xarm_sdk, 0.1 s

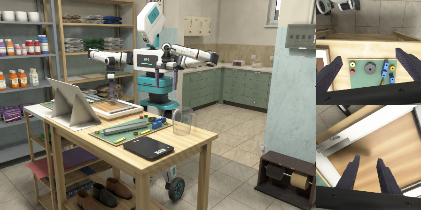R 366 -168 103, 0 1 -100, 73 68 1, 41. L 316 288 215, 0 0 -100, 0 100 0, 128. Base. Camera 1796 1251 572, -79 -55 -26, -57 82 1
right.set_servo_cartesian([366.4, -168.0, 103.2, 179.4, -0.2, 133.1])
right.set_gripper_position(272)
left.set_servo_cartesian([315.9, 287.8, 215.0, -179.9, 0.0, -180.0])
left.set_gripper_position(850)
base.move(0.0, 0.0, 0.0)

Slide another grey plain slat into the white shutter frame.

right.set_servo_cartesian([355.7, -217.8, 101.2, 180.0, 0.2, 123.6])
left.set_servo_cartesian([315.8, 287.9, 215.2, -180.0, 0.0, -180.0])
